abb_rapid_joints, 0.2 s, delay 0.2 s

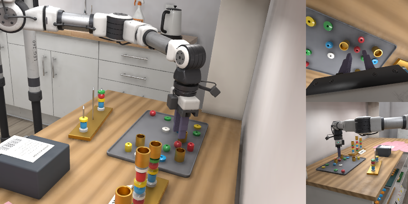R joints -43 89 93 69 90 87 107, 864 90 61, -1 1 -100, 73 -69 -1, 33. Torso joints 637. Base. Camera 1141 -587 436, -45 81 -37, 85 52 9
MoveAbsJ [-42.8,88.6,93.3,69.4,90.4,87.0,106.8], vmax, fine, tool0;
g_MoveTo 32.8;
Set_torso [637.1];
Set_base [0.0,0.0,0.0];

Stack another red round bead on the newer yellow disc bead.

MoveAbsJ [-42.5,88.6,93.3,68.8,90.7,86.7,106.6], vmax, fine, tool0;
Set_base [-0.2,0.1,0.0];
